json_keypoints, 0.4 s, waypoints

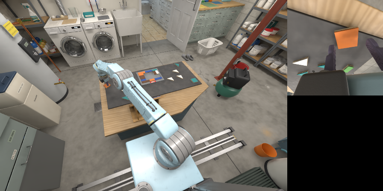R 727 262 56, 0 0 -100, 87 49 0, 61. Base. Camera 10 161 744, 57 -19 -80, -32 -95 0
{"arm": {"points": [727.2, 261.8, 176.3, 692.0, 241.8, 56.3, 762.7, 281.5, 56.3]}, "base": [0.0, 0.0, 0.000]}

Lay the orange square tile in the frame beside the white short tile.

{"arm": {"points": [729.5, 257.6, 150.1, 694.1, 238.0, 30.1, 765.2, 277.0, 30.1]}, "base": [0.0, 0.4, 0.000]}
